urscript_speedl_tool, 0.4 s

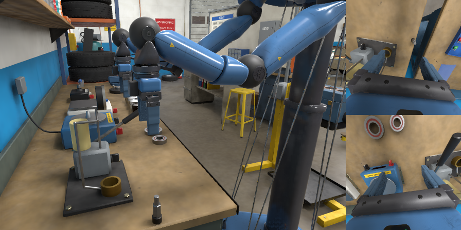R -208 221 978, 0 100 0, 33 0 -94, 94. L -65 212 571, 0 100 0, 33 0 -94, 94. Camera 485, 0 32 95, 100 0 0

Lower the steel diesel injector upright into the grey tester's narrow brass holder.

speedl(in_tool([-0.004, -0.005, -0.015, -0.02, -0.12, 0.00]), a=5) # right
rq_move(52) # right
speedl(in_tool([-0.003, 0.009, 0.010, -0.01, -0.11, -0.02]), a=5) # left
rq_move(106) # left
